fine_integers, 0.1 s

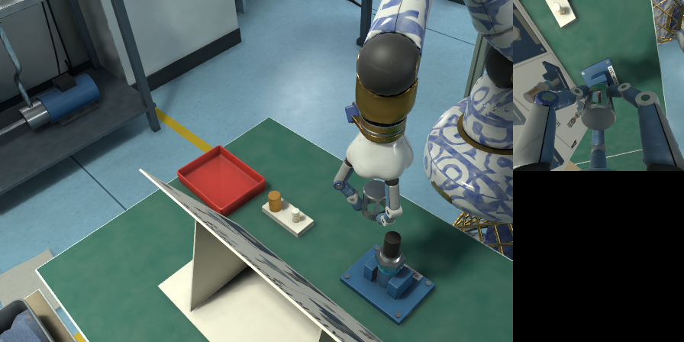R 475 133 1015, 0 0 -100, -78 63 0, 33, tips 0 -24 146, 21 12 146, -22 12 146. Camera 823 553 1616, -26 -67 -69, -89 44 -10
47538,13262,101532,-13481,28329,17,3271,0,-2386,14584,2106,1194,14610,-2173,1235,14628

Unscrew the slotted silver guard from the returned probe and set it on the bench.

47642,9621,98557,-6810,30672,-4,1812,0,-471,13698,-457,-110,13141,425,-264,13133
